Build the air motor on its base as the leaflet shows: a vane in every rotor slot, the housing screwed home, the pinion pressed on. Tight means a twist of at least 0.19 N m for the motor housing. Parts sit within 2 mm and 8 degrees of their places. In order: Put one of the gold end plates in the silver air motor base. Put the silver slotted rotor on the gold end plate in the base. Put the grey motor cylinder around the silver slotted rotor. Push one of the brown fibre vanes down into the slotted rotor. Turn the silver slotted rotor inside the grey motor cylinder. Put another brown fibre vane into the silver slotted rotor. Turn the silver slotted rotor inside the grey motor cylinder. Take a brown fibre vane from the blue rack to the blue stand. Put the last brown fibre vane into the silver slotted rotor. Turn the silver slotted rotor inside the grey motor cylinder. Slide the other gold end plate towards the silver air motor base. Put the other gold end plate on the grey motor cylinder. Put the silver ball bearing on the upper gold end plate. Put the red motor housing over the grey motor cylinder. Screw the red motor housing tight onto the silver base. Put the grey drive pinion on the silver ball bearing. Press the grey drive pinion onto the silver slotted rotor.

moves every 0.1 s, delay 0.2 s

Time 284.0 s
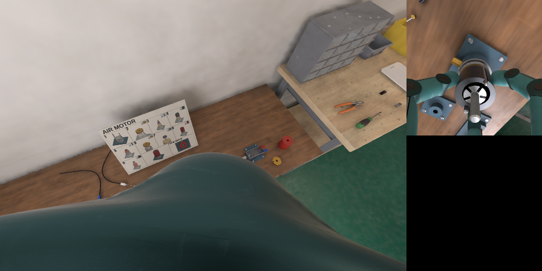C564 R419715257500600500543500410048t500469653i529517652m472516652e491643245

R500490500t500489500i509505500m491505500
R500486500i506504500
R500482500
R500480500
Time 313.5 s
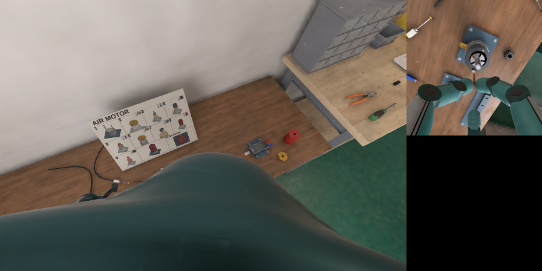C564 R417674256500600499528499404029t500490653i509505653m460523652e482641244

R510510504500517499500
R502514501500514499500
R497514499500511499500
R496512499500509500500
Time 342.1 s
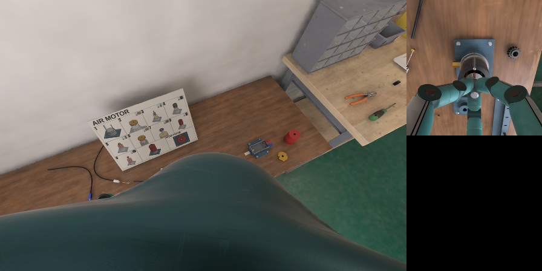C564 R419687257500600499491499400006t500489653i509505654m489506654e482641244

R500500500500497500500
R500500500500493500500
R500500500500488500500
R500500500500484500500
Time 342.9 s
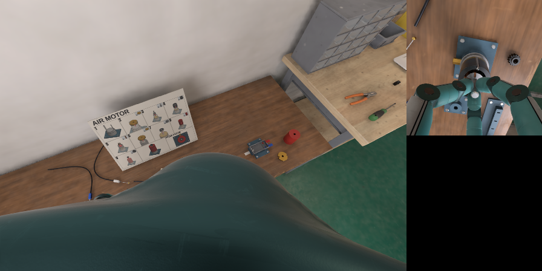C564 R419687257500600499513499401006t500490652i510506653m490506654e486642244

R500500500500480501500
R500500500500480501500
R500499500500480500500
R500500500500480500500
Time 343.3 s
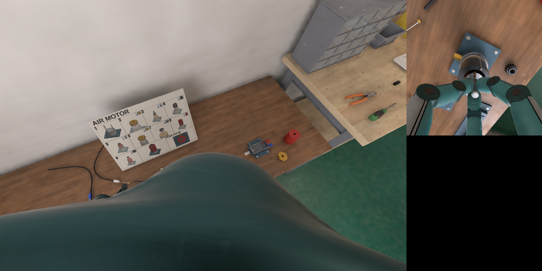C564 R419687256500600499540499408006t500490652i510506653m490506654e490643245

R500500500500480500500
R500500500500480501500
R501500499500480501500
R500500499500480500500
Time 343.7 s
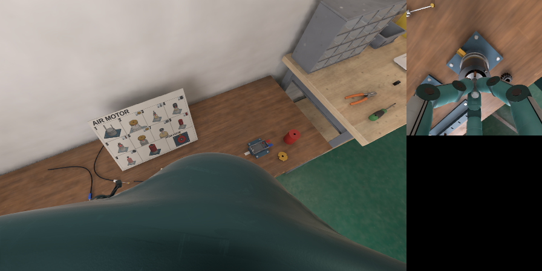C564 R419687256501600500564499423006t500490652i510506653m490506654e494643245

R500500500500480500500
R500500500500481500500
R500500500500484500500
R500500500500487500500
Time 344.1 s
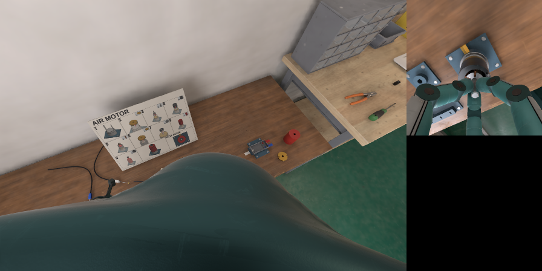C564 R419687256501600500584500445006t500490652i510506653m490506654e497644246

R501500500500490500500
R501500500500493501500
hold
R500500500500499500500
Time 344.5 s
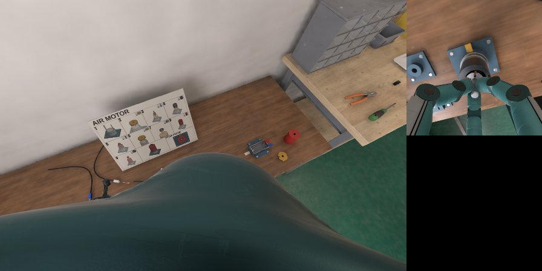C564 R419687256501600500593500462006t500490652i510506653m490506654e499644246

hold
hold
Rt500493500i503502500m495503500
Rt500494499i504503500
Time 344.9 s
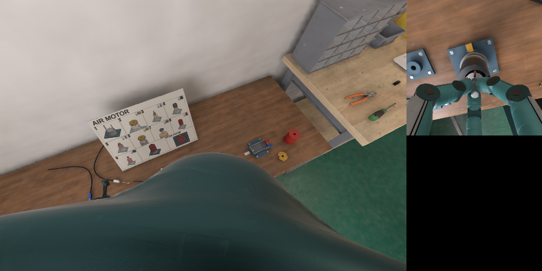C564 R419687256500600500594500466006t500490652i510506653m490506654e499644246

Rt500494499i505503500
Rt500498500i502501500m495503499
Rt500500501m495503499
Rm495503499
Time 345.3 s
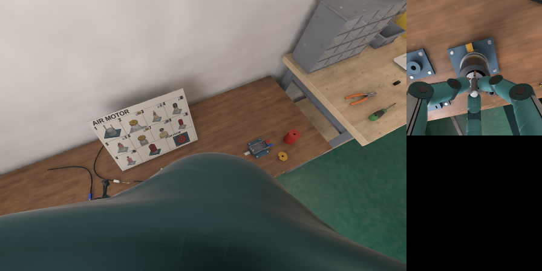C564 R419687256500600500594500465016t500484651i514508653m486508653e499644246

Rt500501501m495503499
Rm494503500
Ri500500499m494504500
Rm493504500
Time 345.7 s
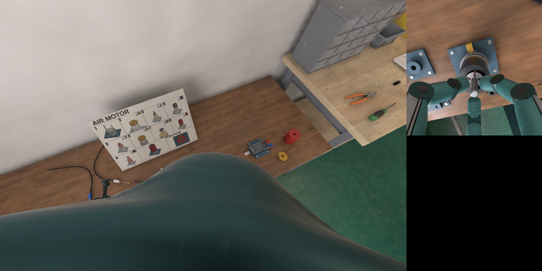C564 R419687256500600500594500465020t500484652i514508653m481511652e499644246

Rm493504500
Rm492504501
R500499500m492505500
R500496500m492505500
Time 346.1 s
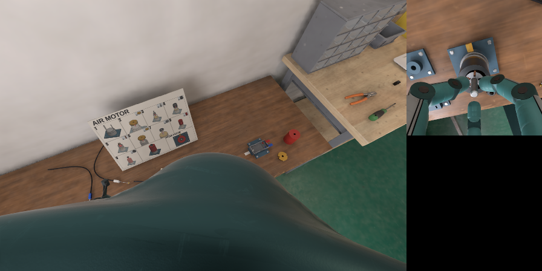C564 R419687256500600500594500465026t500484652i514508652m473516652e499644246

R500491501m492505500
R500484501
R498479499
R491480490499498500500
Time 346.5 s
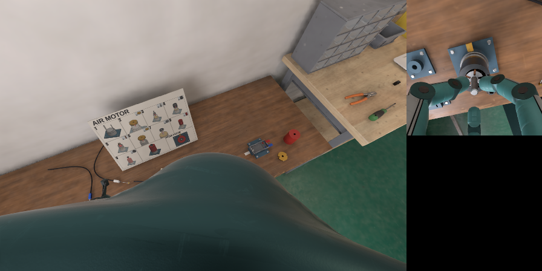C564 R419685256500600500594500465033t500484652i514508652m463521652e499644246

R482485480499496500500
R476493473500496499500
R474499470500496499500
R473502470500495500500
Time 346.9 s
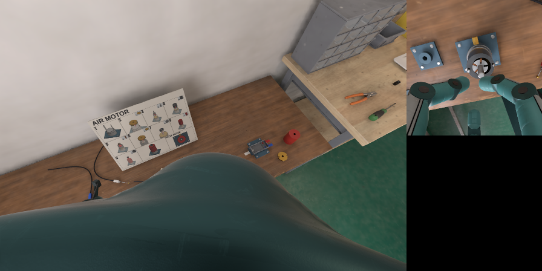C564 R415677253500600500595500468036t500484652i514508652m460523652e494643246

R472502470500495501500
R473502470500495501500
R474503469499495500500
R474508471499495500500
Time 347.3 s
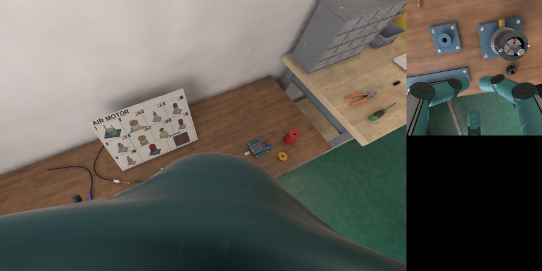C564 R404678241501600500597499474036t500484652i514508652m460523652e483641243

R474513473500495501500
R475516474500495501500
R476516473500495501500
R477517473499495500500
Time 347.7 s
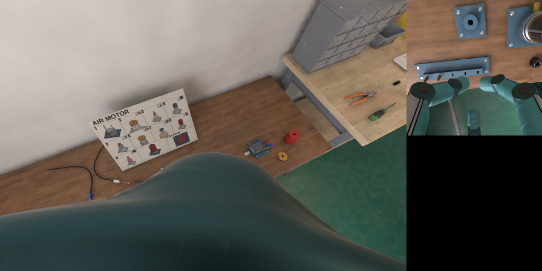C564 R394681229501600500598499481036t500484652i514508652m460523652e473638239

R478519474499495500500
R479521477499496501500
R482523481500497501500
R489523487500498501500
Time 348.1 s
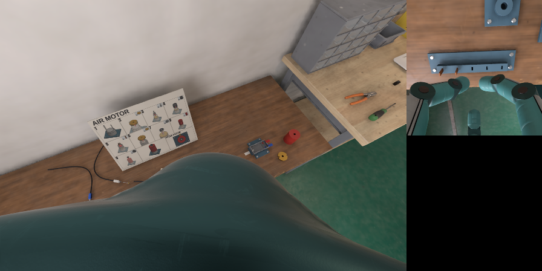C564 R384688217501600500599499488036t500484652i514508652m460523652e464633234

R495521494
R499516498
R499511500
R500508500
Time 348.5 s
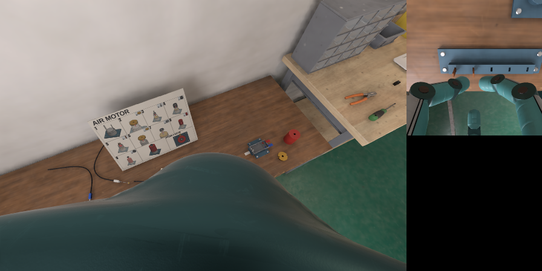C564 R379698212501600500600499491036t500484652i514508652m460523652e458628230

R500508501
R500507500
R500507500
R501507500
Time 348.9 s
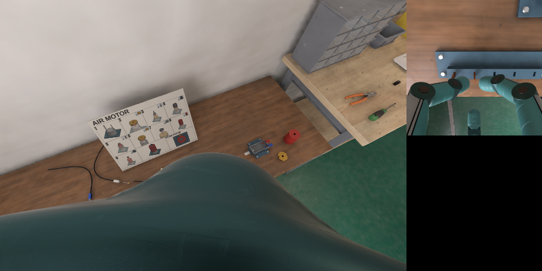C564 R378701212500600500600500491036t500484652i514508652m460523652e457627230

R501507501
hold
hold
hold
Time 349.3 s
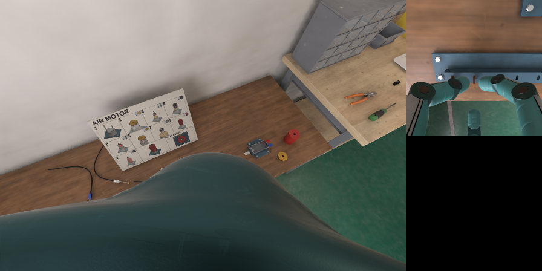C564 R379705212500600500600500491036t500484652i514508652m460523652e456627230

Rt500506500i495497500
hold
hold
hold
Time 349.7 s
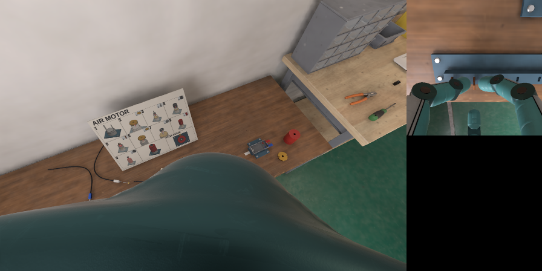C564 R379705212500600500600500491032t500487652i512507652m460523652e456627230

hold
hold
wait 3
R500497499
R500494499
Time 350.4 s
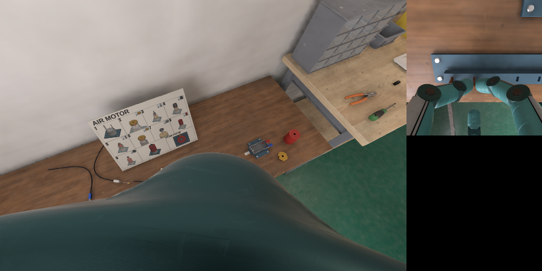C564 R379705212500600500600500491028t500490652i509505652m460523652e456627230

R500494499
hold
hold
hold
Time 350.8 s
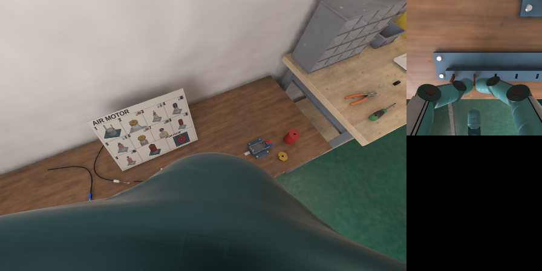C564 R378703211500600500600500491028t500490652i509505652m460523652e456627230

R500497501
R500493501
R501487501
R501482501
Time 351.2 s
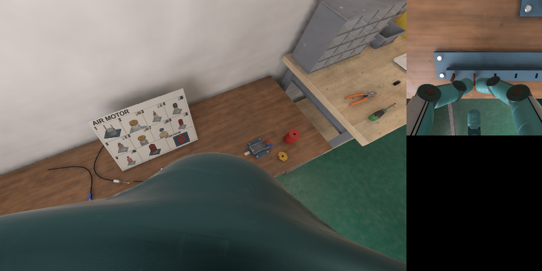C564 R379702212500600500600500491028t500490652i509505652m460523652e457627230

R502476503500502500500
R505474507500505500500
R511475515500511500500
R517478522500516499500
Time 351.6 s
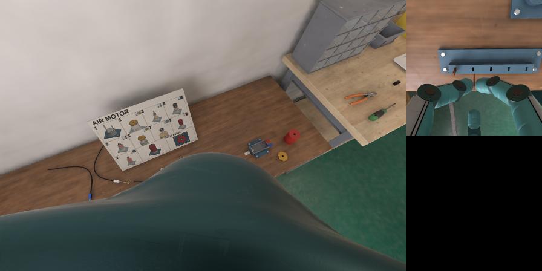C564 R379694212500600500599500489028t500490652i509505652m460523652e459629231

R520480526500519499500
R521481526500519499500
R521481525500519500500
R520482525501519499500
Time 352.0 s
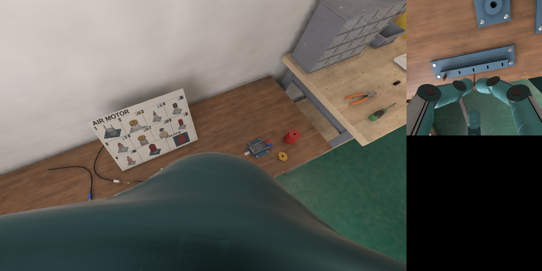C564 R386685221500600499595500468028t500490652i509505652m460523652e465633234

R520485525501519499500
R520488526501520499500
R520491526500520499500
R520493526500519499500
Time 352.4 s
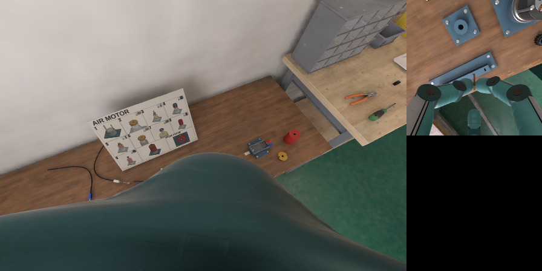C564 R394678232500600499583500444028t500490652i509505652m460523652e471636237

R520494525500518500500
R522494525501519500500
R522494526501519499500
R522495525500519499500
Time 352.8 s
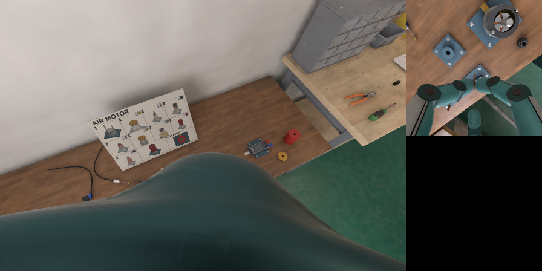C564 R403675242499600499564500423028t500490652i509505652m460523652e475639240

R521496523500519499500
R522498519500519499500
R523501516501519499500
R524503513501519500500
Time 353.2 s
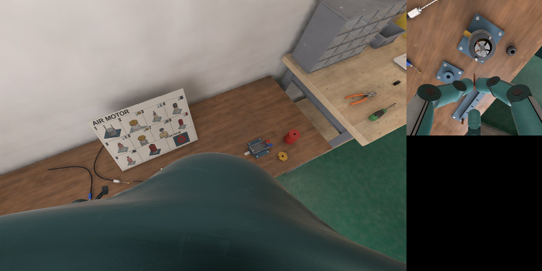C564 R412673252500600499541499409028t500490652i509505652m460523652e479640243

R522505510500518500500
R518507508500518499500
R509511505500517499500
R501515501500515499500
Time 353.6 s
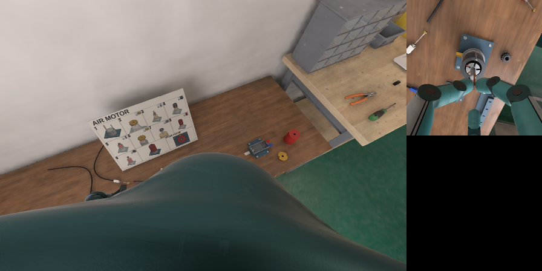C564 R421674257499600499515499401028t500490652i509505652m460523652e484642244

R498515499500511500500
R498512499501508500500
R499507499500506500500
R499504499500504500500
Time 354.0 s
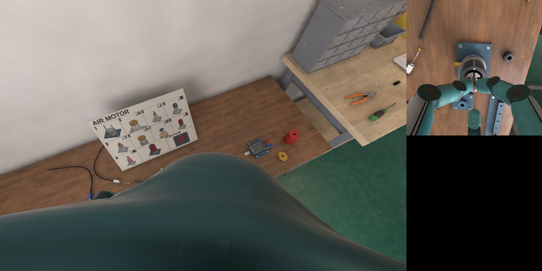C564 R422680258500600500496500400028t500490652i509505652m460523652e485642244

R499502500
hold
hold
hold
